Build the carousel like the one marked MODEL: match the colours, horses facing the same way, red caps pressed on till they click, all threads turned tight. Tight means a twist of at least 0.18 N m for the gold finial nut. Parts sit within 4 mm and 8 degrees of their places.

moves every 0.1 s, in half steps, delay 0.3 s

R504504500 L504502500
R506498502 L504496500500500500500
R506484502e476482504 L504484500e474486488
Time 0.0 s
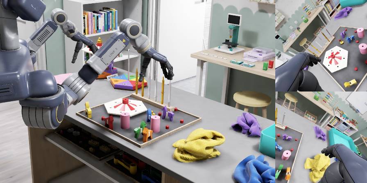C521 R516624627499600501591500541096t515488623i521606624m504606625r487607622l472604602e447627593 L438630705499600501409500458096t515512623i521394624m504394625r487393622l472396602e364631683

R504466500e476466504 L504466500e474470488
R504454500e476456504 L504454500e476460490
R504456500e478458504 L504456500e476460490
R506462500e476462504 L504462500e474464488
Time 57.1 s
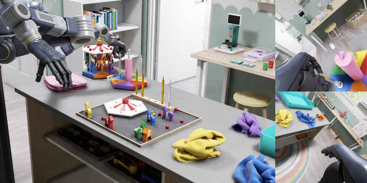C521 R431605557501600500593499463096t515488623i521606624m504606625r487607622l472604602e452579621 L473665835505600508430509429000t518465606i519446608m507455564r490458557l478459552e391648784

Lt500499500i500501500
Lt500501500i500499500
Lt500502500i500498500
Lt500504500i500497500
Lt500505501i500496500
Lt500502500
Li499496500m500501503r500500502l500500502
Lm500501506r500502503
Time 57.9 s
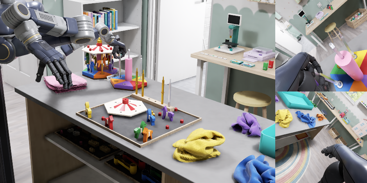C521 R431605557501600500593499463096t515488623i521606624m504606625r487607622l472604602e452579621 L473665835505600507430509429002t518467606i519443608m507455564r490458557l478459552e391648784

L504500500t500502500i499496500m500501507r501503504l500502505
L504480498m500500506r500502504
L504456498m499500504r500501503l500500503
L508434494i500499500r500500502l501500502e488474522
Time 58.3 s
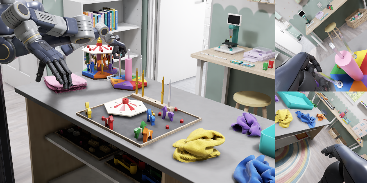C521 R431605557501600500593499463096t515488623i521606624m504606625r487607622l472604602e452579621 L473665835505600508430509429006t518469606i518439608m507456567r490458559l478459553e391648784

L514420484m500500502r500500502e494466528
L528428458r500500502e506472520
L545450430498500502500r500500502l500500501e516482510
L555472415l500500501e522490502
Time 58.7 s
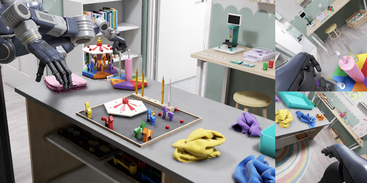C521 R431605557501600500593499463096t515488623i521606624m504606625r487607622l472604602e452579621 L473655834505600508431509429009t518471607i518436608m506457573r490460563l478460557e393644787

L559488409498502502500r500499501
L559498409
L559504409498500502500
L559506409496500502500
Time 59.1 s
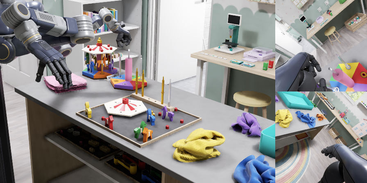C521 R431605557501600500593499463096t515488623i521606624m504606625r487607622l472604602e452579621 L482643820505600507430508429009t518471607i518436608m507457574r490460565l479461559e401638789

L559506411e530496486
L559506409e532492486
L559506409498502502500e536492482
L559506409e540490476
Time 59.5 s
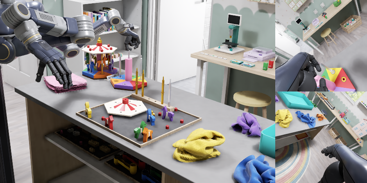C521 R431605557501600500593499463096t515488623i521606624m504606625r487607622l472604602e452579621 L494643800503600505430506429009t518471607i518436608m507457574r490460566l479461559e413637785

L559506409498500502500e540488472
L561506409e542486468
L561506409498500500500e542484466
L561506407498502500500
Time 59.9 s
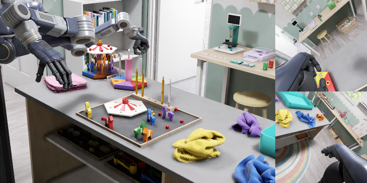C521 R431605557501600500593499463096t515488623i521606624m504606625r487607622l472604602e452579621 L506643779503600504429505430009t518471607i518436608m507457574r490460566l479461559e426634778

L561504407498502502500
L561506409
L561506409498500500500
L563506407496500500500
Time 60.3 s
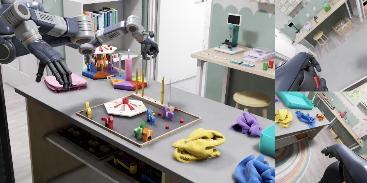C521 R431605557501600500593499463096t515488623i521606624m504606625r487607622l472604602e452579621 L518644758502600503429504430009t518471607i518436608m507457574r490460566l479461559e439629767

L565508409
L561520417498502500500
L555534429e514482456
L540546456
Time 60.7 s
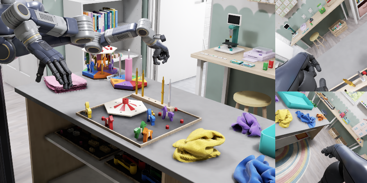C521 R431605556501600500593499463096t515488623i521606624m504606625r487607622l472604602e452579621 L531645738501600501429501430009t518471607i518436608m507457574r490460566l479461559e450622751

L524552482
L514540500500498502500
L512518504
hold
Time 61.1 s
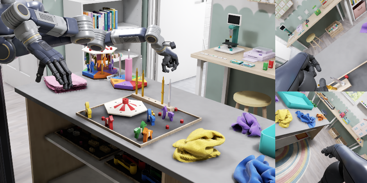C521 R431606556501600500593499463096t515488623i521606624m504606625r487607622l472604602e452579621 L540650722501600501428501430009t518471607i518436608m507457574r490460566l479461559e455616735

hold
L512518498498502500500
L512532496
L512542498
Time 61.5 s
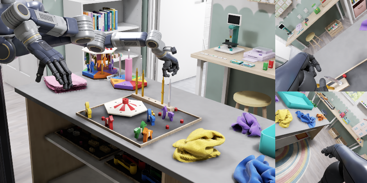C521 R431605556501600500593499463096t515488623i521606624m504606625r487607622l472604602e452579621 L540655722500600501429500430009t518471607i518436608m507457574r490460566l479461559e455617734

L512546498t500496500i500505500
L512540500t500495500
L512530500i501505500
L512520500i501506500
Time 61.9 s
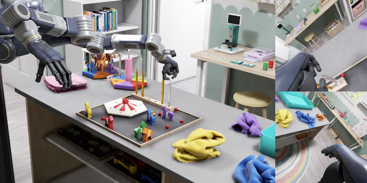C521 R431605556501600500593499463096t515488623i521606624m504606625r487607622l472604602e452579621 L540660722500600500428500431009t518471607i518436608m507457574r490460566l479461559e454620734

Li501505500
Lt500499500i501505500
Lt500497500i501505500
Lt500500499i500501499
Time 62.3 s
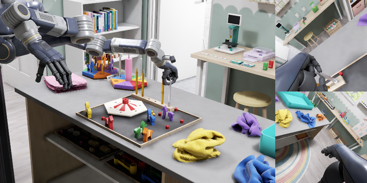C521 R431605556501600500593499463096t515488623i521606624m504606625r487607622l472604602e452579621 L540666722500600500428500431002t518466607i519441608m507457574r490460566l479461559e453622734

Lt500498498i500503498m500500498r500500499l500500499
L512506500t500497497i500503497m500500497r500500497l501500497
L512506498t500496498i500504498m500500497
Li501504498m500500497r500500497
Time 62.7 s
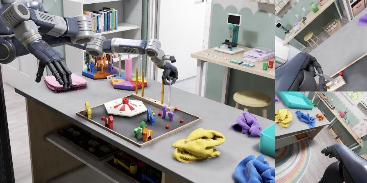C521 R431605556501600500593499463096t515488623i521606624m504606625r487607622l472604602e452579621 L540666722500600500428500431000t518465607i519446609m507457574r490460566l479461559e453622733

Lm500500497r500500497l500500498
Lm500500497l500500498
Lm500500497r500500497l500500498
L512492500m500500497l500499498
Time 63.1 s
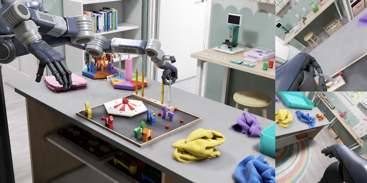C521 R431605556501600500593499463096t515488623i521606624m504606625r487607622l472604602e452579621 L540666721500600500428500431000t518465606i519446608m507457571r490460563l479461557e453622733

L512468498
L510440498500502500500m500499498r500499498l500499498
L508420502500504500500
L504406510500504500500e501476550
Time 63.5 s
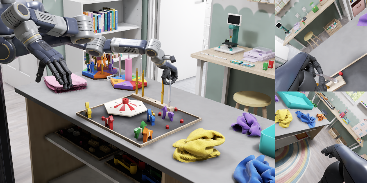C521 R431605556501600500593499463096t515488623i521606624m504606625r487607622l472604602e452579621 L540665721500600500428500430000t518465606i519446608m507456567r490460560l479460554e453622734

L500400514500506502500t501496499i500504498m500500499r499498499
L498400514500506502500
L498398514500506500500
L494402522500508500500
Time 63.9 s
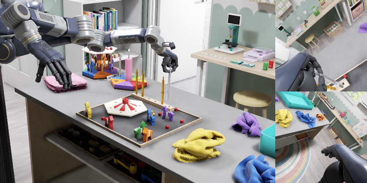C521 R431606556501600500593499463096t515488623i521606624m504606625r487607622l472604602e452579621 L540647722501600500427501432000t517465606i519446608m507456565r490459558l478459552e455615737

L486408532500512500500
L471432550502518500500e481492584
L455464572502526500500
L445488585500532500500
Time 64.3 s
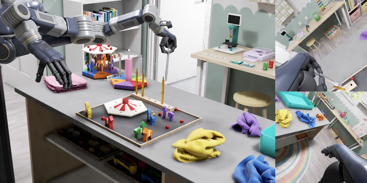C521 R431605556501600500593499463096t515488623i521606624m504606625r487607622l472604602e452579621 L537624726501600500423501436000t518465606i519446608m507456565r490457557l478459552e456606741

L443494589500532500500
L445496589500532498500
L445496587500532498500
L443494585500532498500e427528583
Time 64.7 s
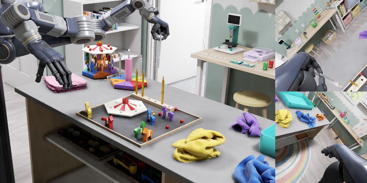C521 R431605556501600500593499463096t515488623i521606624m504606625r487607622l472604602e452579621 L526613741502600501413503451000t518465606i519446608m507456565r490457557l478459552e450609759

L443494585500534500500
L443494587500534500500
L445496587500532498500
L445494587500532498500
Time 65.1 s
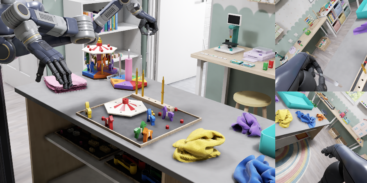C521 R431605556501600500593499463096t515488623i521606624m504606625r487607622l472604602e452579621 L512612761505600501403505474000t518465606i519446608m507456565r490457557l478459552e437617776

L443494587500532498500
L445494585498532498500
L449494579498530498500
L457496570500526498500
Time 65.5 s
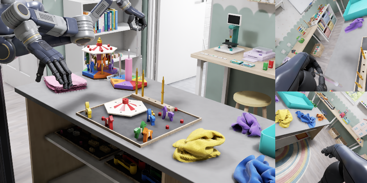C521 R431605557501600500593499463096t515488623i521606624m504606625r487607622l472604602e452579621 L498610781507600500400507500000t518465606i519446608m507456565r490457557l478459552e425621786

L467500554500520500500e454490527
L482502532500512500500
L496502512
hold
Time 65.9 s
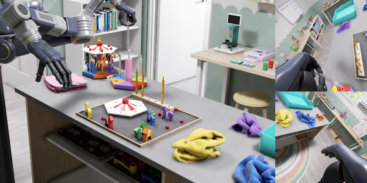C521 R431605557501600500593499463096t515488623i521606624m504606625r487607622l472604602e452579621 L486608798509600497403509522000t518465606i519446608m507456565r490457557l478459552e417620792

hold
L504500500
hold
L504500504
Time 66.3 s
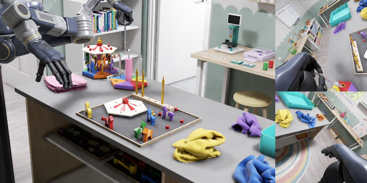C521 R431605557501600500593499463096t515488623i521606624m504606625r487607622l472604602e452579621 L483609802509600497404509527000t518465606i519446608m507456565r490457557l478459552e414619793

hold
hold
hold
L506522500
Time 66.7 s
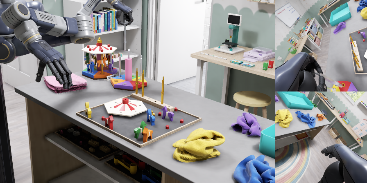C521 R431605557501600500593499463096t515488623i521606624m504606625r487607622l472604602e452579621 L483608803508600497404509527000t518465606i519446608m507456565r490457557l478459552e414619793

L506546500
L506568500
L504582500498498502500
L504592502
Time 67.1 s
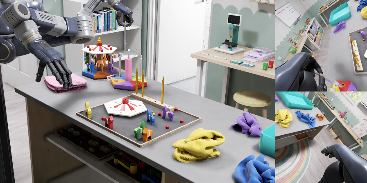C521 R431605557501600500593499463096t515488623i521606624m504606625r487607622l472604602e452579621 L483612803508600497404509527000t518465606i519446608m507456565r490457557l478459552e414620793

L504598500e452564483
L504600500
L504598500
L504590500
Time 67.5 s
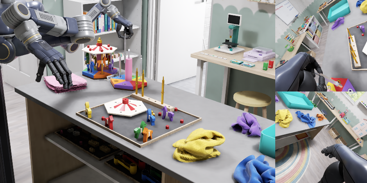C521 R431605557501600500593499463096t515488623i521606624m504606625r487607622l472604602e452579621 L483630803508600496404508526000t518465606i519446608m507456565r490457557l478459552e410632789

L506578500
L504560500
L504542500
L504524500
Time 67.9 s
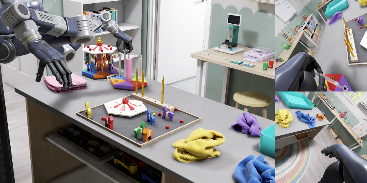C521 R431605557501600500593499463096t515488623i521606624m504606625r487607622l472604602e452579621 L483651803508600496404508526000t518465606i519446608m507456565r490457557l478459552e405644783

hold
hold
hold
L504504500
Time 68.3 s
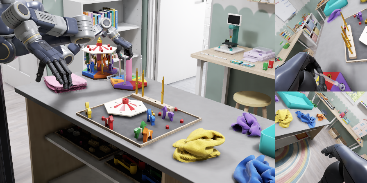C521 R431605557501600500593499463096t515488623i521606624m504606625r487607622l472604602e452579621 L483658803508600496404508526000t518465606i519446608m507456565r490457557l478459552e403648780

L504508502
L504514502
L504518502i501505497
L504520500
L504522500
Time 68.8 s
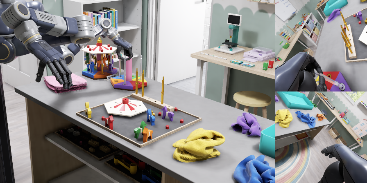C521 R431605557501600500593499463096t515488623i521606624m504606625r487607622l472604602e452579621 L483659803508600497404508526000t518465606i519446608m507456565r490457557l478459552e403648780

L504520502
L504518500
hold
hold
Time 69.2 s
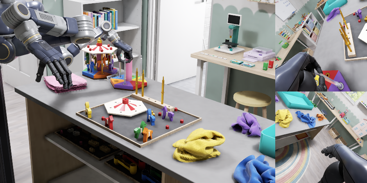C521 R431605557501600500593499463096t515488623i521606624m504606625r487607622l472604602e452579621 L483663803508600496404508526000t518465606i519446608m507456565r490457557l478459552e402650779

hold
hold
L504504502
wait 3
Lt500498500i500503499
Lt500500501i500501500
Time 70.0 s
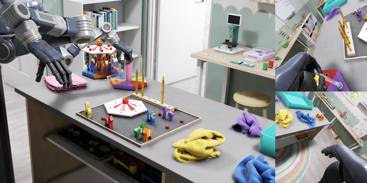C521 R431605557501600500593499463096t515488623i521606624m504606625r487607622l472604602e452579621 L483665803508600497404508526000t518466607i519446609m507456565r490457557l478459552e402650778

Lt500502500i500498500
Lt500503500i500497500
Lt500504500i499496500
Lt500504500i499493500m500500502r500500502l500500502
Lt500501500m500501506r500502503
Lm500500506r500502504l501502505
Lt500498500m500500506r500501502l501501504
Lm499500504r500500502l500500503
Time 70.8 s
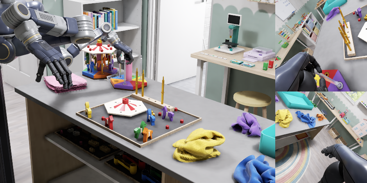C521 R431605557501600500593499463096t515488623i521606624m504606625r487607622l472604602e452579621 L483665803508600496404508526007t518470607i518440608m507456565r490458558l478459553e402651778

Lr500500502l500500502
Lm500500502l500500502
L504500500t500503500i500498499r500500502l501501502
L504490500m500500501r500500502
